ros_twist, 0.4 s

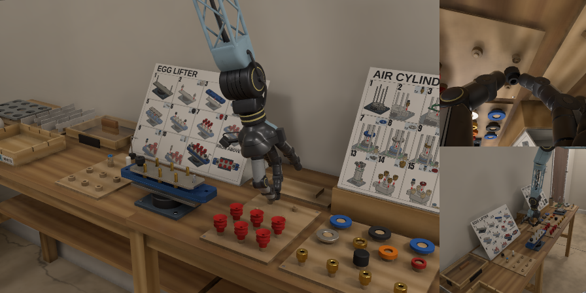R 730 -236 838, 13 -25 -96, 99 13 10, 18, tips 0 -22 176, 30 109 168, 0 18 177, -30 109 169. Base. Camera -279 -722 1381, 79 50 -36, 53 -85 -1

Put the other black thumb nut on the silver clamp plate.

twist: {linear: {x: 0.009, y: 0.029, z: -0.002}, angular: {x: -0.01, y: -0.11, z: -0.23}}
gripper: {position: 0.001}
thumb: {thumb_x: 0.000, thumb_y: 0.005, thumb_z: 0.000}
index: {index_x: 0.000, index_y: -0.017, index_z: 0.010}
middle: {middle_x: 0.000, middle_y: -0.006, middle_z: -0.002}
ring: {ring_x: 0.000, ring_y: -0.013, ring_z: 0.008}
cmd_vel: {linear: {x: 0.000, y: 0.000}, angular: {z: 0.000}}
